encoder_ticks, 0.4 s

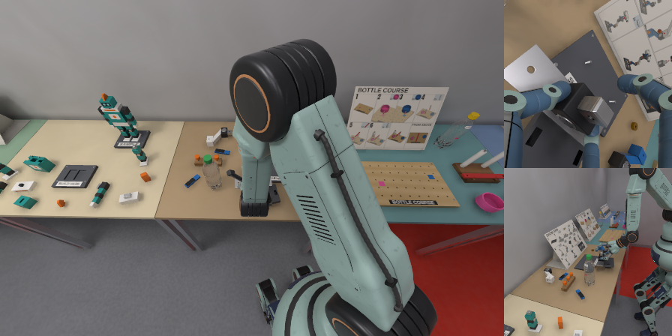R joints -20 35 139 38 -53 61, 443 56 124, 73 -22 -64, 3 -93 36, 53, tips 0 -29 146, 37 21 147, -25 20 150. Torso joints 262. Base. Camera 42 188 780, 55 -18 -82, -30 -95 0
1815,2449,3627,2483,1442,2738,53,0,-29,146,37,21,147,-25,20,150,262,0,0,2048

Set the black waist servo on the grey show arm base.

1947,2483,3489,2437,1549,2677,38,0,-20,143,37,22,147,-16,9,146,262,0,0,2048
